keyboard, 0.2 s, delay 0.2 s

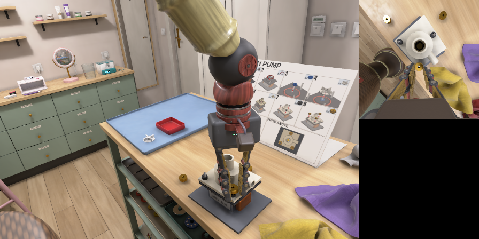R 83 364 403, 0 100 1, 100 0 7, 22. Camera 466, -4 42 91, 99 11 0

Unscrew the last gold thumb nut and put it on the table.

> d2 f1 w3 q24 z14
